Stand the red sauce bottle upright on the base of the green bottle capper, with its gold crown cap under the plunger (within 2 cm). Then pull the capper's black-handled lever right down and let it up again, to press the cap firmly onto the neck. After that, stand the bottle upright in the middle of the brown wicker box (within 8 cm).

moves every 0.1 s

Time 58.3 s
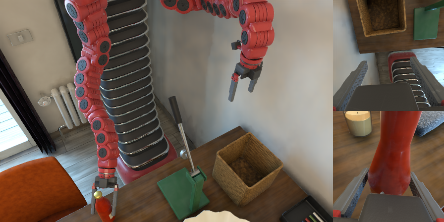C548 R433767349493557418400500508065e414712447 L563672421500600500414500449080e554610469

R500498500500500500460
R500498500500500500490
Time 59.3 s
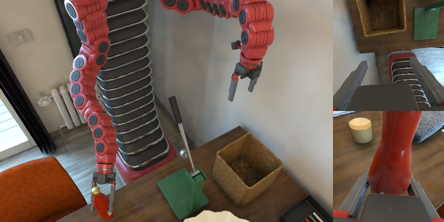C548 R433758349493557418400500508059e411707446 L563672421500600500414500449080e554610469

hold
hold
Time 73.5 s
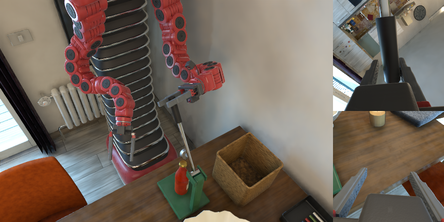C548 R448747399494557418400500508080e408712479 L495658396427486433563447443043e524696478

hold
hold
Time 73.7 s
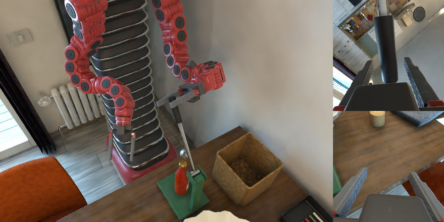C548 R448747399494557418400500508080e408712480 L495657396428486432564448443058e525695478

hold
hold
hold
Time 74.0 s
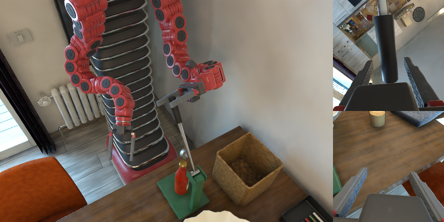C548 R448747399494557418400500508080e408712480 L495657396428486432564448443058e524695478

hold
hold
L507501509
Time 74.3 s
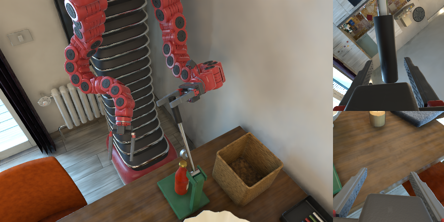C548 R448747399494557418400500508080e408712480 L495657396428486432564448443058e524695478

L517503517
L529508528499499498500
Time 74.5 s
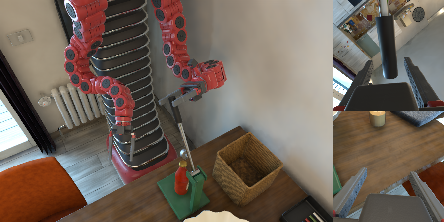C548 R448747399494557418400500508080e408712480 L497658398428486432564448443058e525696479

L537514533498499494500
L536527527495497483500
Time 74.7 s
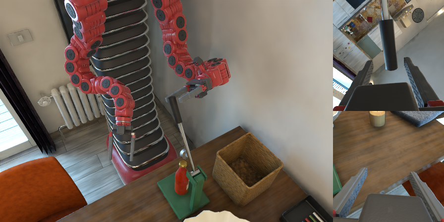C548 R448747399494557418400500508080e408712480 L504661405429488431563445445058e528697483

L529539516493495471500
L520548506491495463500
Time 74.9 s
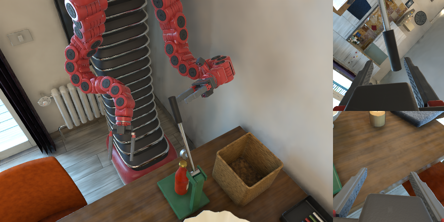C548 R448747399494557418400500508080e408712480 L509668407430497429554433449058e533698487

L515550500490495459500
L512549498490497458500
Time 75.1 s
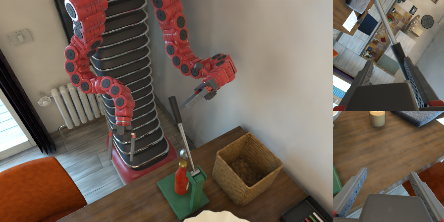C548 R448747399494557418400500508080e408712480 L511676407432509427539420454058e535699490

L510547497489498458500
L509545497490500458500e509498511
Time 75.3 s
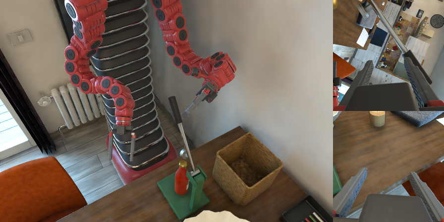C548 R448747399494557418400500508080e408712480 L513684406437520425518410460058e536699491

L508544497490502458500
L507542496490504458500
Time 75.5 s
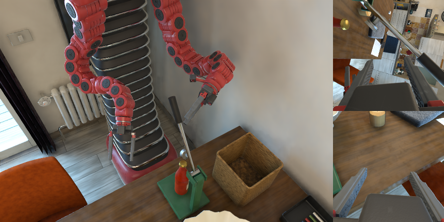C548 R448747399494557418400500508080e408712480 L514691405442531425496407465058e538699493

L505540496490506459500
L503537496490508459500
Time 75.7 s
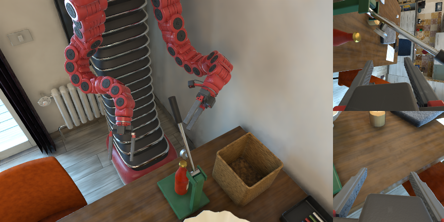C548 R448747399494557418400500508080e408712480 L515698404448540425473408471058e538698495

L503535496491509459500
L502532496491510459500
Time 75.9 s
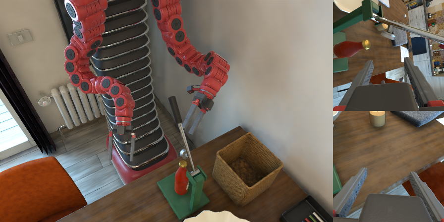C548 R448747399494557418400500508080e408712480 L516704404454548425450416477058e538698495

L501531496491511460500
L499529495491512460500
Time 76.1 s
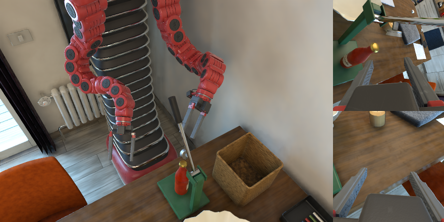C548 R448747399494557418400500508080e408712480 L516710403461554425431429485058e537697496

L498527493492513460500
L497525492492514460500
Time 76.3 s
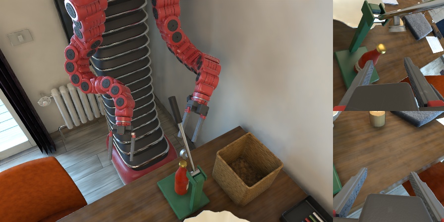C548 R448747399494557418400500508080e408712480 L516714401468559426416446493058e536697496

L496523491492514461500
L496520491492514463500
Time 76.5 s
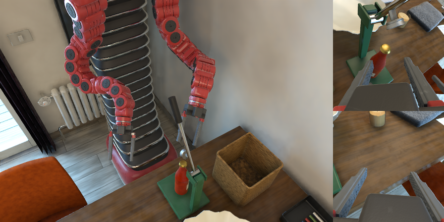C548 R448747399494557418400500508080e408712480 L515718400475562425406466503058e535696496

L495519493494513466500e494493499
L496514494495511472500
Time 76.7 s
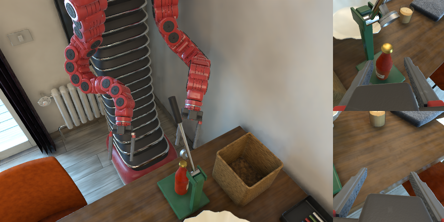C548 R448747399494557418400500508080e408712480 L515721398480563425402481509058e533695496

L497510496496508480500
L499504497497504488500
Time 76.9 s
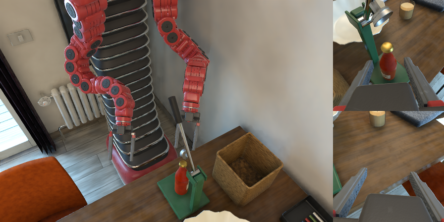C548 R448747399494557418400500508080e408712480 L514723397485564424401497516058e533694495

hold
L500500501
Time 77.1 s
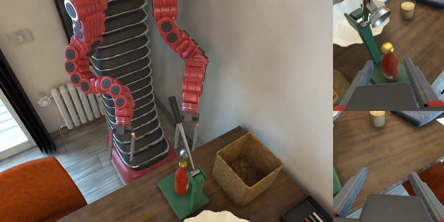C548 R448747399494557418400500508080e408712480 L514723397487564424401500517058e533694495

hold
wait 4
L500500501
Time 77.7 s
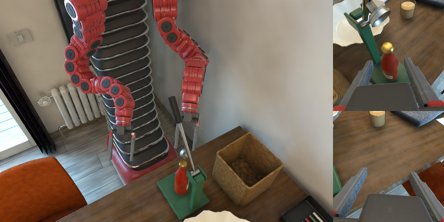C548 R448747399494557418400500508080e408712480 L514724397487564424401500517058e532694495

hold
hold
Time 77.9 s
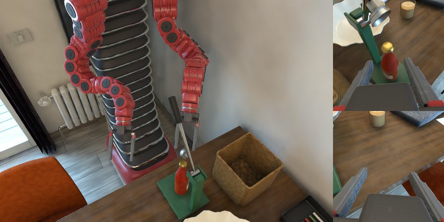C548 R448747399494557418400500508080e408712480 L514724397487564424401500516058e532694496

hold
L499505494500500500490
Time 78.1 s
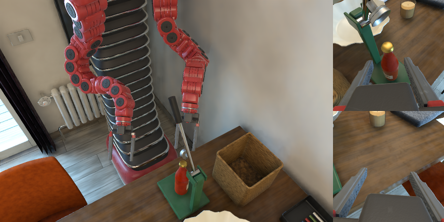C548 R448747399494557418400500508080e408712480 L514724397487564424401500516058e532694496

L498512486
L496520476
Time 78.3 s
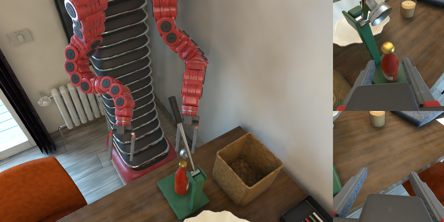C548 R448747399494557418400500508080e408712480 L514726395487564424401499516051e532695494

L494525469
L493528466
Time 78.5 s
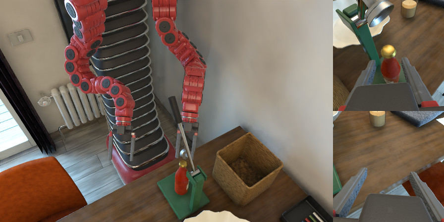C548 R448747399494557418400500508080e408712480 L514730390487564424401499517048e529697490

L492528467
L493524473
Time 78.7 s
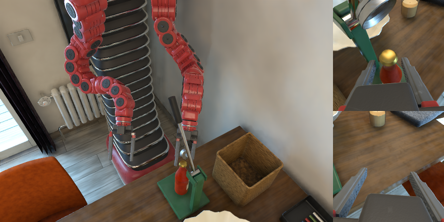C548 R448747399494557418400500508080e408712480 L512735384486564424401499517048e526698485

L494518480
L496510489500500499500
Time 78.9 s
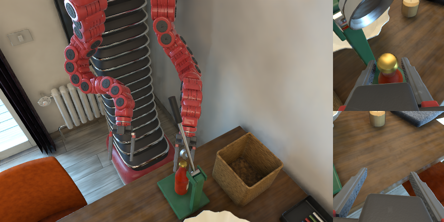C548 R448747399494557418400500508080e408712480 L511739380486564425401499517048e523699482

L498503495
hold
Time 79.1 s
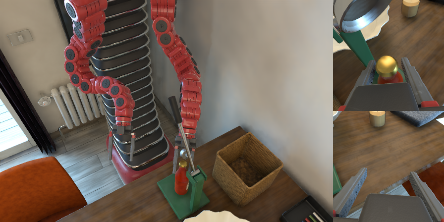C548 R448747399494557418400500508080e408712480 L511740379486564425402499517048e522700480

L500499501500500500460
L500499501500500500460
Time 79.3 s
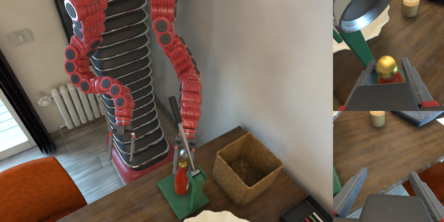C548 R448747399494557418400500508080e408712480 L511740379486564425402499517048e521700480

L500499501500500500460
hold
